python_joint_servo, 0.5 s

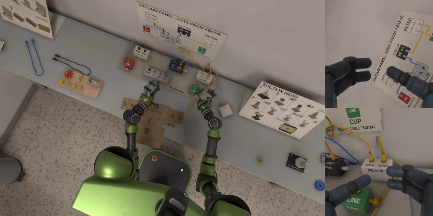R joints -12 3 97 64 -47 36, 672 -21 114, 94 21 -25, 22 -98 -1, 23, tips 0 -20 130, 12 19 130, -12 19 130. L joints 20 -17 135 52 -51 -35, 534 249 323, 84 -16 51, 46 -29 -84, 23, tips 0 20 130, 12 -20 131, -12 -19 131. Torso joints 639. Base. Camera 170 72 1438, 21 8 -97, 38 -92 0
right.servo_j([-0.207, 0.061, 1.697, 1.124, -0.813, 0.622])
right.gripper.move(0.023)
right.move_thumb(0.000, -0.020, 0.130)
right.move_index(0.012, 0.019, 0.130)
right.move_middle(-0.012, 0.019, 0.130)
left.servo_j([0.349, -0.302, 2.348, 0.899, -0.896, -0.604])
left.gripper.move(0.023)
left.move_thumb(0.000, 0.020, 0.130)
left.move_index(0.012, -0.020, 0.131)
left.move_middle(-0.012, -0.019, 0.131)
torso.move(0.639)
base.move(0.000, 0.000, 0.000)

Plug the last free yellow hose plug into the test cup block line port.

right.servo_j([-0.248, 0.147, 1.779, 0.793, -1.186, 1.453])
right.move_thumb(0.000, -0.021, 0.130)
right.move_index(0.012, 0.020, 0.131)
left.move_thumb(0.000, 0.021, 0.130)
left.move_middle(-0.012, -0.020, 0.130)
